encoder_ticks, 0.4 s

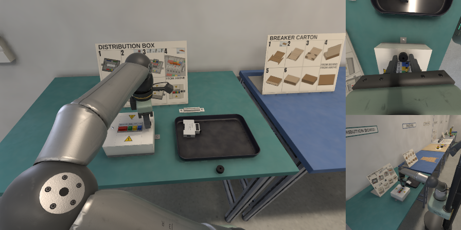R joints -86 50 -94 103 -130 -86 66, 450 209 99, -1 0 -100, -99 -12 1, 32. Torso joints 382. Base. Camera 14 144 548, 72 -5 -69, -8 -100 0
1072,2618,974,3217,566,1073,2802,32,382,0,0,2048

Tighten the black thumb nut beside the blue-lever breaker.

1068,2496,1075,3221,457,1169,2310,32,382,0,0,2048
